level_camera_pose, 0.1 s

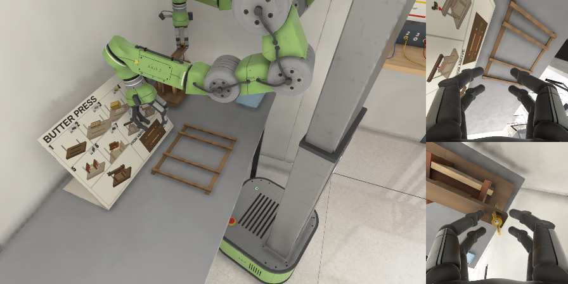R -138 649 1218, 0 100 0, -10 0 99, 42, tips 19 -29 146, 18 29 147, -18 29 147, -18 -29 147. L -194 658 694, 26 96 -10, 97 -26 -2, 46, tips 18 30 146, 18 -31 147, -18 -31 146, -18 31 146. Base. Camera 819, 0 74 68, 100 0 0
R466662554500600500490500599042t500500500i500500500m500500500r500500500 L451665424526596490597474498046t500500500i500500500m500500500r500500500 B500500500

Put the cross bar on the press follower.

R466662554500600500490500600034t499504500i500495500m500495500r500505500 Li500499499
